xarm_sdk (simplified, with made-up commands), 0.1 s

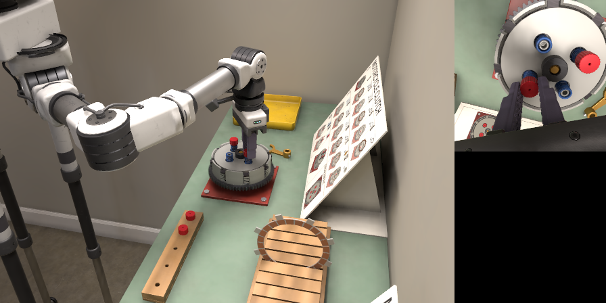R 700 85 115, 1 0 -100, -53 85 0, 20. Base. Camera 895 -813 685, -23 82 -53, 97 25 -3
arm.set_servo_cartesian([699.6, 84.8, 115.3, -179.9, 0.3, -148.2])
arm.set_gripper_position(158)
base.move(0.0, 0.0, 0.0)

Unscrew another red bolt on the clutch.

arm.set_servo_cartesian([696.6, 85.5, 115.3, -180.2, -0.1, -136.2])
arm.set_gripper_position(266)
base.move(0.0, -0.1, 0.0)
